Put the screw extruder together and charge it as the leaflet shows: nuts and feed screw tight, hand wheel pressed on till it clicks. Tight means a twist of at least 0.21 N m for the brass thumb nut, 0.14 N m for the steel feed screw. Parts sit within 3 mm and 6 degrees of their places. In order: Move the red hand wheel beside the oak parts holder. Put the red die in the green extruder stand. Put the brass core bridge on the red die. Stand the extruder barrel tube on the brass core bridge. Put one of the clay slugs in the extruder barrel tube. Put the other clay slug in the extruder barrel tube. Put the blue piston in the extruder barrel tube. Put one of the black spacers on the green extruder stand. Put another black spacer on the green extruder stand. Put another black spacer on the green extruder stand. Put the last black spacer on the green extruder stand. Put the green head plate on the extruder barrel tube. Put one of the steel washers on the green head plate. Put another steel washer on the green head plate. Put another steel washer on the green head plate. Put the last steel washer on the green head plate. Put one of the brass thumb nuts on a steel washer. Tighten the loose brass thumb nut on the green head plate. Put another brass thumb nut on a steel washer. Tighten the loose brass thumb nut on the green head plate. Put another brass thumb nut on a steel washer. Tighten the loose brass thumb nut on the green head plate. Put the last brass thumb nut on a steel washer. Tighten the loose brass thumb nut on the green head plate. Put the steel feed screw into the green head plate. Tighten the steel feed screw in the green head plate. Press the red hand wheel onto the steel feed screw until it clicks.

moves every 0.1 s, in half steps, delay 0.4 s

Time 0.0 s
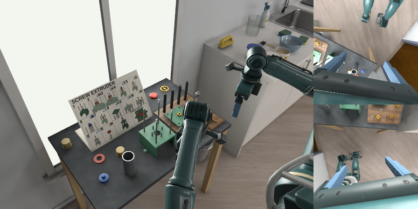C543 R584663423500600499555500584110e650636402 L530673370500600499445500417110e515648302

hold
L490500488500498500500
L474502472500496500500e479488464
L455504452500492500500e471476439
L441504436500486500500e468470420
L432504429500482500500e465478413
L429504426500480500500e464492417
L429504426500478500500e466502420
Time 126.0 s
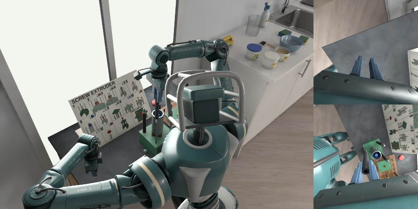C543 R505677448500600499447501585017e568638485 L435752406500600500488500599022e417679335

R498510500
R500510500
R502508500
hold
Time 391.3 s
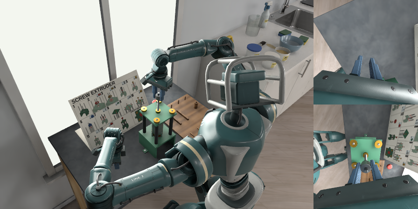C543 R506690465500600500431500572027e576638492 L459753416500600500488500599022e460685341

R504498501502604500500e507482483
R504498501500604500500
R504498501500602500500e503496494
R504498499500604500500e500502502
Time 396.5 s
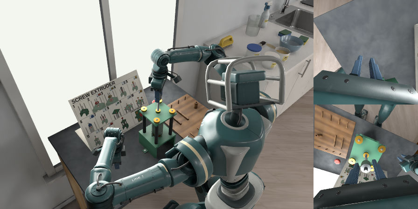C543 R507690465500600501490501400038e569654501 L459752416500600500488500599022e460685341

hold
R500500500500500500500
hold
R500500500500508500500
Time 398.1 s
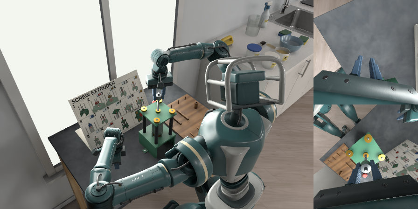C543 R507690465501600500400501493027e573645497 L459752416500600500488500599022e460685341

R502500502502604502500
R502500502502604502500e512472476
R502500500502604502500
R502500500502604502500e513472472
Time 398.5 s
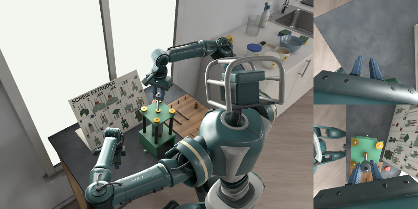C543 R507690465501600500425500566027e575640493 L459752416500600500488500599022e460685341

R502500500502602502500
R502500500502604502500
R502500500502604500500e504490488
R502500500500602500500e500498498
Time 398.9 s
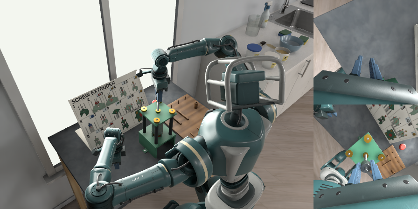C543 R506690465500600500493500600027e578634488 L459752416500600500488500599022e460685341

R502500500500602502500e502502502
R502500500500604502500e499502504
R502500500500604502500e502498500
R502500500500604502500e502498498
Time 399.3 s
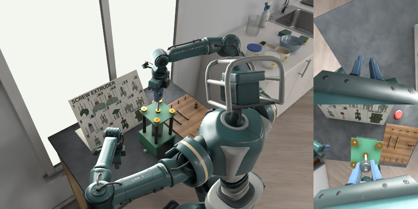C543 R506690465500600500558499582027e579632485 L459752416500600500488500599022e460685341

R502500500500604502500e502500502
R502500500500604502500
R500500500500604502500
R500498500502598502500
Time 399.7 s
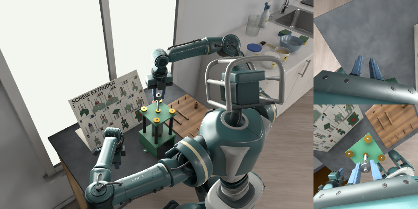C543 R507690465501600501600499508027e578632485 L459752416500600500488500599022e460685341

R500498500502562502500
hold
hold
hold
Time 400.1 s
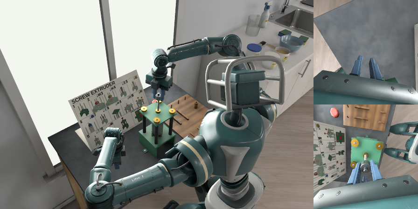C543 R507691465501600500577499436027e579630482 L459752416500600500488500599022e460685341

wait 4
R502498500502500502515
R502498500502500502511
R500498500
hold
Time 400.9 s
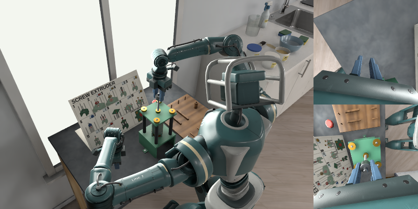C543 R507691465501600500571499429027e579629481 L459752416500600500488500599022e460685341

R500500500500476500500
R500502500500436498500
R500502500500406498500e493522531
R500500500500398498500
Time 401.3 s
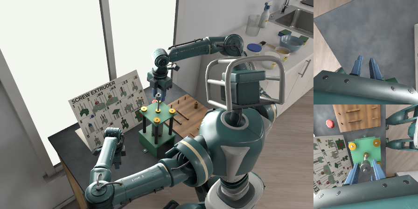C543 R507690465500600501571501429038e580629481 L459752416500600500488500599022e460685341

R500500500500396498500e493524529
R500500500500396498500
R500500500500396498500
R500502500500396498500e491526521
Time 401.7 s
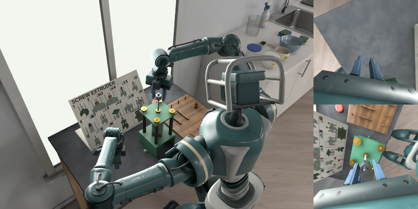C543 R507690465500600501596500473038e579632485 L459752416500600500488500599022e460685341

R500502500500396498500
R500500498500396498500
R500500500500398498500e489522517
R500500500500398498500
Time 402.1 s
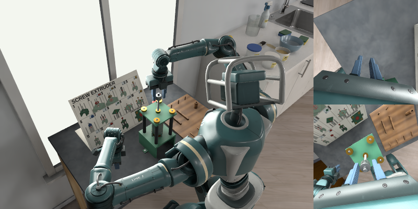C543 R507690465500600501582499557038e576639493 L459752416500600500488500599022e460685341

R500500500500396498500
R500502500500396498500e490524511
R500500500500396498500
R500498500500396498500
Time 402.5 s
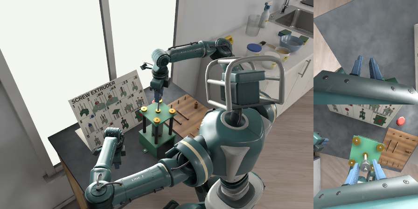C543 R507690465500600501517499598038e574645497 L459752416500600500488500599022e460684341

R500500500500398498500e491520509
R500502500500398498500
R500502498500396500500
R500502500500394500500e497512506
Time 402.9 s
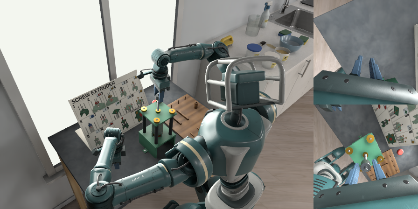C543 R507690465500600501451500587038e572649499 L459752416500600500488500599022e460685341

R500500500502396498500e502494498
R500498500502398498500e498498498
R500500498500396498500e500496498
R500502500500396498500
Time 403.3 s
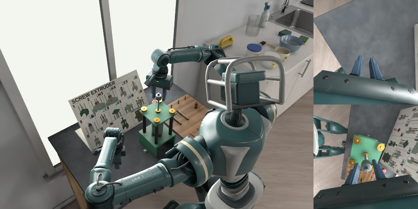C543 R507690465500600500401500517038e570654501 L459752416500600500488500599022e460685341

R500500500500396500500e500504502
R500500500500396498500e502496498
R500498502500396498500
R500500500500396498500e495516505
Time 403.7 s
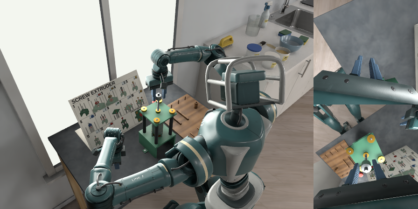C543 R507690465500600501413501451038e570654501 L459752416500600500488500599022e460685341

R500502500500420500500
R500500500500462500500
R500500500500490500500
hold
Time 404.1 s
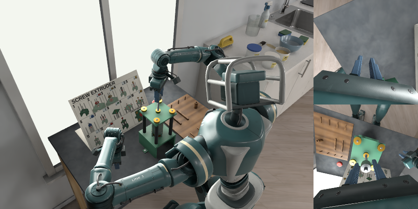C543 R507690465500600501483501402038e569656501 L459752416500600500488500599022e460685341

R500500500500500500462
hold
hold
hold
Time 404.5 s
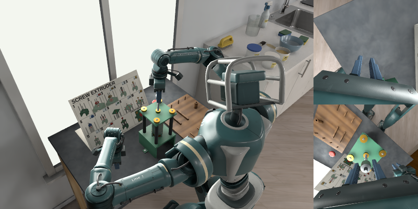C543 R507690465500600501500501400038e568657501 L459752416500600500488500599022e460685341

hold
hold
R500500500500524500500e505490497
R500500500500566500500e516464490
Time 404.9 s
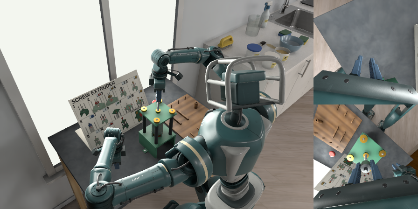C543 R507690465500600501500501400027e568657501 L459752416500600500488500599022e460685341

R500500500500594502500e520456487
R500500502500602502500
R500500502500604500500
R500500502502604500500e510474487
R500500502502604502500
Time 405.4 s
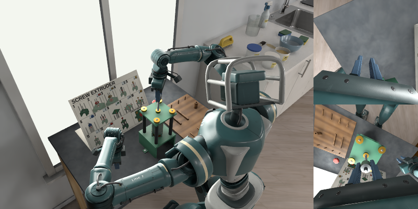C543 R507690465500600500459500409027e571651500 L459752416500600500488500599022e460685341

R502500502502604502500e512472486
R501500504500604502500
R501500504500604502500
R501500504502604502500
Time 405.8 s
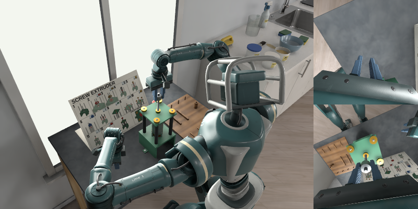C543 R507690465500600500407500464027e573646498 L459752416500600500488500599022e460684341

R502498502502604502500e511476483
R504498503502604502500
R504498503502604502500e514472478
R504498503502604502500
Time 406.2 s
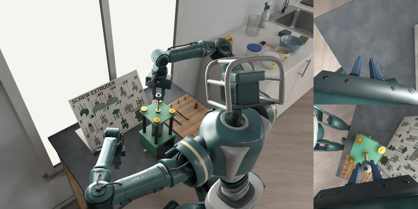C543 R507690465501600500409500541027e575642495 L459752416500600500488500599022e460685341

R504498503502604502500e513470472
R504498503502604500500
R504498503502604500500
R504498503502604500500e504488486
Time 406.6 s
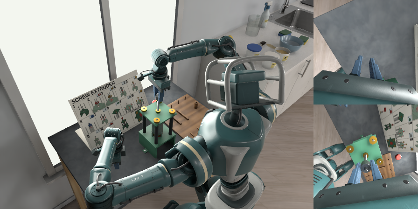C543 R506691465500600500464500593027e577637491 L459752416500600500488500599022e460685341

R504498501502604500500
R504498501502604500500e503496496
R504498501500604502500e501502504
R504498501500604502500e501502504
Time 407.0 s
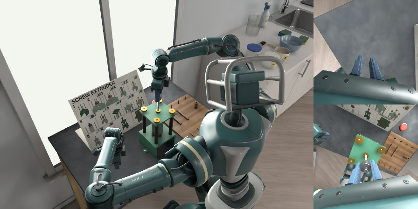C543 R506691465500600500532500595027e578633487 L459752416500600500488500599022e460685341

R504498501500604502500e502498498
R502498500500604502500e502498500
R502498500500604502500e500500502
R502498500500602502500e502498498
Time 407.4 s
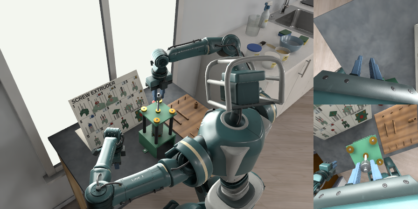C543 R507691465500600501594500535027e579632486 L459753416500600500488500599022e460685341

R502498500500602502500
R502498500502580502500
R500498500502540502500
hold
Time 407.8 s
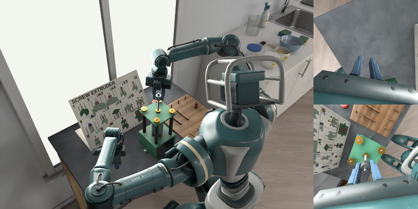C543 R507691465501600500591499459027e578632485 L459752416500600500488500599022e460685341

hold
R500498500502500502515
R500498500502500502511
hold
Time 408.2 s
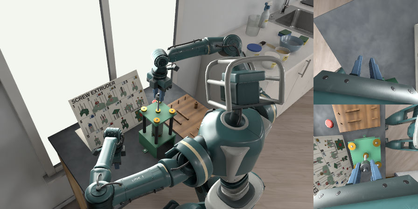C543 R507691465501600500570499429027e579630483 L459752416500600500488500599022e460685341

R500502500
R500502500500492500500
R500500500500456498500
R500500500500416498500e494518523
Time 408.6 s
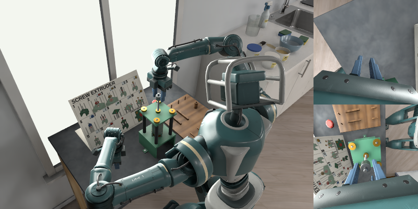C543 R507690465500600501570500429038e579630483 L459752416500600500488500599022e460685341

R500500502500400498500
R500500500500396498500
R500500500500396498500e492524527
R500502500500396498500
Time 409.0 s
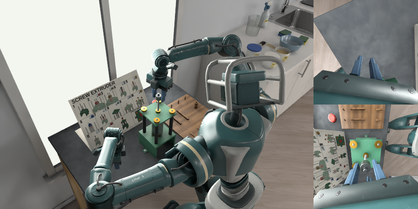C543 R507691465500600501589500455038e579632486 L459752416500600500488500599022e460685341

R500500500500398498500e491524521
R500500500500398498500
R500500500500396498500e491524519
R500500498500396498500
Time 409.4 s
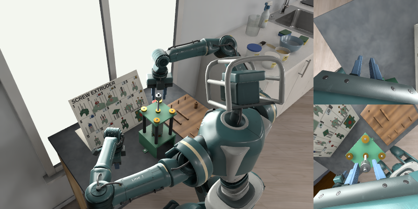C543 R507690465500600501595500531038e577638492 L459752416500600500488500599022e460685341

R500500498500396498500
R500502500500396498500e490524513
R500502500500396498500
R500500500500396498500
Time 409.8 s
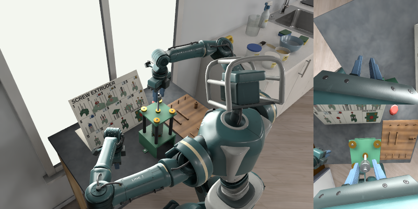C543 R507690465500600501545499589038e574643496 L459752416500600500488500599022e460685341

R500500500500396498500e491520509
R500500500500396498500
R500500498500396498500
R500500500500396498500e491520507
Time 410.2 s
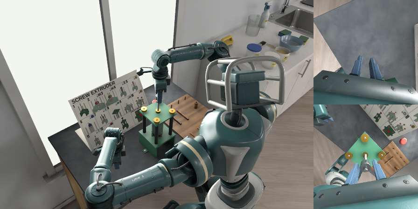C543 R507691465500600501469499595038e572649499 L459752416500600500488500599022e460685341

R500500500500398498500e498504502
R500500500500396500500e500498500
R500500500500396500500
R500500500500396500500e500500500
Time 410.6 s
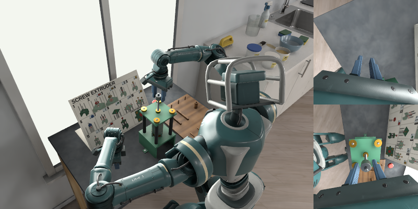C543 R507691465501600501415500553038e570653500 L459752416500600500488500599022e460685341

R498500500500396498500e499496496
R500500500502396498500e501494496
R500502500500396500500e502498500
R500500500500396500500
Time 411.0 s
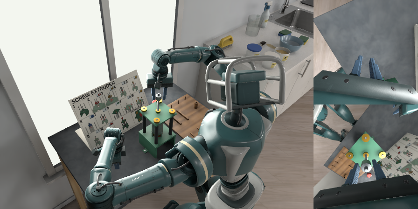C543 R507691465500600500405500469038e570654501 L459752416500600500488500599022e460685341

R500498500500396498500e500500500
R500500500500404498500e502494498
R500500500500440500500
R500502500500478500500
